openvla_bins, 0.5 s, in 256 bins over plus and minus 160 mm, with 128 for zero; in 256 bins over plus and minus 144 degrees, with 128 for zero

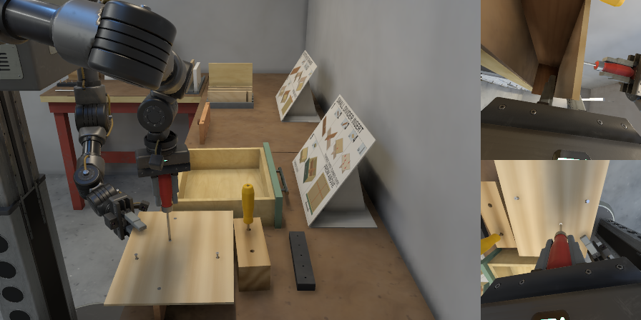R -167 87 911, 0 90 43, -96 12 -26, 27. L -244 177 996, 67 31 -68, 0 -91 -42, 22. Base. Camera 1469, 0 -91 -42

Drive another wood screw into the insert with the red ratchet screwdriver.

128 118 124 128 124 126 0 128 128 128 128 128 128 51 128 128 128
